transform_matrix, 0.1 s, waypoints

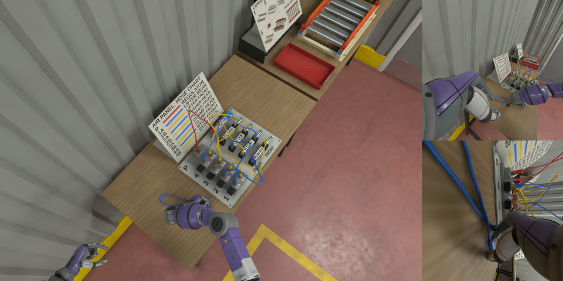R 535 -239 832, -51 -51 -69, 72 -70 -1, 13, tips 14 27 124, 15 66 125, 6 44 74, -10 40 66. L 499 202 1193, -23 -64 -73, -94 34 0, 13, tips 15 -27 125, 15 -67 126, 7 -44 74, -10 -40 66. Base. Camera 207 -118 2370, 38 -20 -90, -50 -87 -2
right matrix: 0.479 0.717 -0.507 0.535 0.502 -0.697 -0.511 -0.239 -0.720 -0.009 -0.694 0.832; gripper: 0.013; thumb: 0.014 0.027 0.124; index: 0.015 0.066 0.125; middle: 0.006 0.044 0.074; ring: -0.010 0.040 0.066
left matrix: -0.252 -0.941 -0.227 0.499 -0.689 0.339 -0.641 0.202 0.680 -0.005 -0.734 1.193; gripper: 0.013; thumb: 0.015 -0.027 0.125; index: 0.015 -0.067 0.126; middle: 0.007 -0.044 0.074; ring: -0.010 -0.040 0.066
base: 0.000 0.000 0.000

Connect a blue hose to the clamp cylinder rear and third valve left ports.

right matrix: 0.476 0.717 -0.509 0.535 0.507 -0.697 -0.507 -0.240 -0.718 -0.017 -0.696 0.829; gripper: 0.012; thumb: 0.015 0.029 0.124; index: 0.016 0.065 0.125; ring: -0.010 0.040 0.065
left matrix: -0.251 -0.941 -0.228 0.500 -0.689 0.339 -0.640 0.202 0.680 -0.004 -0.734 1.193; middle: 0.007 -0.044 0.072; ring: -0.009 -0.040 0.065
